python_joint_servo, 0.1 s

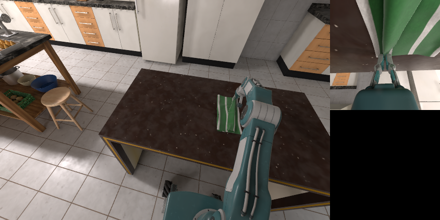R joints 11 67 46 6 42 -14, 784 -130 19, 41 0 -91, 0 100 0, 3. Base. Camera 18 173 679, 62 16 -77, 25 -97 0
arm.servo_j([0.188, 1.177, 0.811, 0.110, 0.737, -0.250])
arm.gripper.move(0.003)
base.move(0.000, 0.000, 0.000)

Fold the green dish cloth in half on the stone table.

arm.servo_j([0.188, 1.171, 0.825, 0.116, 0.724, -0.254])
arm.gripper.move(0.006)
